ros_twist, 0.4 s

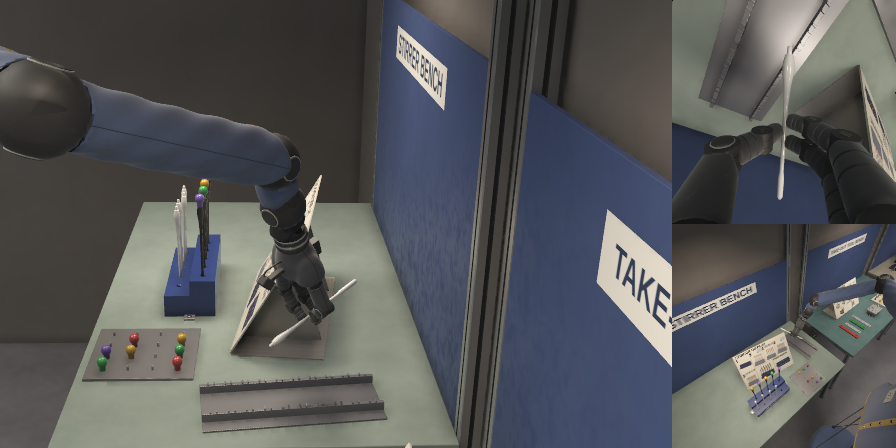R 787 -455 160, 31 27 -91, -34 93 16, 0, tips 0 -12 176, 15 11 178, -15 11 178. Base. Camera 267 -1819 866, 36 87 -34, 93 -37 3

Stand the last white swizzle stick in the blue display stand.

twist: {linear: {x: -0.142, y: 0.158, z: 0.064}, angular: {x: 0.87, y: 0.10, z: -1.08}}
gripper: {position: 0.000}
thumb: {thumb_x: 0.000, thumb_y: 0.000, thumb_z: 0.000}
index: {index_x: 0.000, index_y: 0.000, index_z: 0.000}
middle: {middle_x: 0.000, middle_y: 0.000, middle_z: 0.000}
cmd_vel: {linear: {x: 0.000, y: 0.000}, angular: {z: 0.000}}
